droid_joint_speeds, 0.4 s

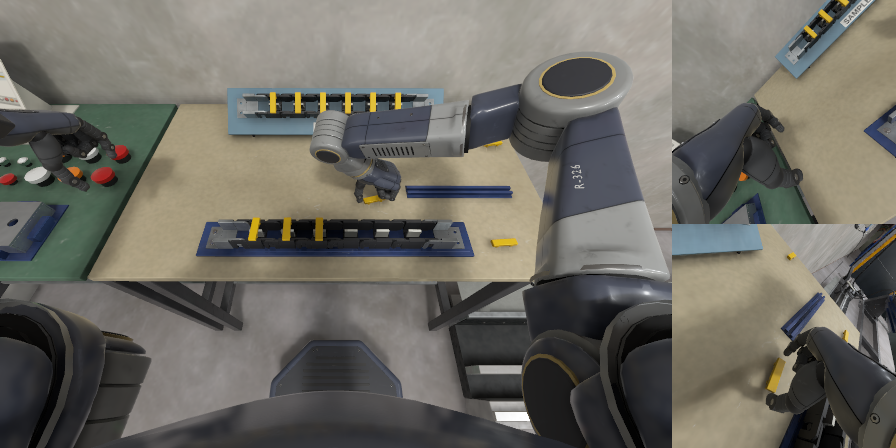R joints 7 97 -111 81 80 -101 147, 494 -96 876, 0 0 -100, 27 -96 0, 43, tips 14 7 124, 15 87 125, 7 43 74, -10 40 66, -21 39 60. L joints 86 75 -54 97 82 -90 -6, 433 438 1032, 0 0 -100, -99 17 0, 43, tips 16 -7 124, 14 -87 125, 6 -44 74, -10 -40 66, -21 -39 59. Torso joints 524. Base. Head 0 58. Camera 102 2 1371, 53 0 -85, 0 -100 0

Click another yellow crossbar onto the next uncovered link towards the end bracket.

[-0.03, -0.03, -0.06, -0.02, 0.00, 0.06, 0.02, 0.55, 0.000, 0.000, 0.000, 0.000, 0.000, 0.000, 0.000, 0.000, 0.000, 0.000, 0.000, 0.000, 0.000, 0.000, 0.000, 0.00, -0.01, 0.00, 0.00, -0.01, 0.00, 0.00, 0.55, 0.000, 0.000, 0.000, 0.000, 0.000, 0.000, 0.000, 0.000, 0.000, 0.000, 0.000, 0.000, 0.000, 0.000, 0.000, 0.003, 0.000, 0.000, 0.000, 0.00, 0.00]
